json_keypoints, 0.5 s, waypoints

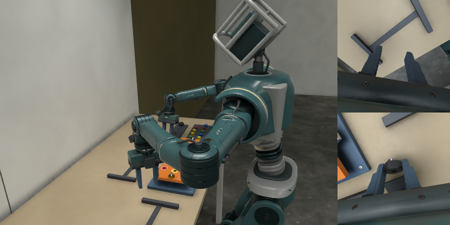R 530 -229 52, 1 21 -98, 100 -6 0, 31. L 303 367 168, 0 0 -100, -68 -73 0, 44. Base. Camera -129 1049 699, 42 -84 -34, -90 -44 -4
{"right": {"points": [528.7, -253.5, 169.6, 504.9, -227.0, 52.2, 555.8, -230.1, 52.3]}, "left": {"points": [303.7, 366.9, 288.0, 281.8, 343.8, 168.0, 325.1, 390.6, 168.0]}, "base": [0.0, 0.0, 0.000]}

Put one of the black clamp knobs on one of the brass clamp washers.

{"right": {"points": [531.7, -208.5, 169.2, 510.0, -227.6, 51.0, 550.2, -230.1, 50.9]}, "left": {"points": [303.8, 367.1, 287.9, 281.9, 343.9, 167.9, 325.2, 390.8, 167.9]}, "base": [0.2, 0.0, 0.000]}
